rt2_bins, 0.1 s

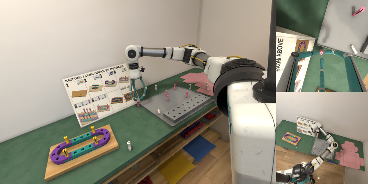R 559 -326 870, 0 0 -100, -77 64 0, 27, tips 0 -20 200, 17 10 200, -17 10 200. Base. Camera 159 288 1271, 48 -76 -44, -87 -49 -11

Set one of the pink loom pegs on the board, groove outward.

0 129 128 123 128 128 128 216 128 128 128 128 128 128 128 128 128 128 128 128
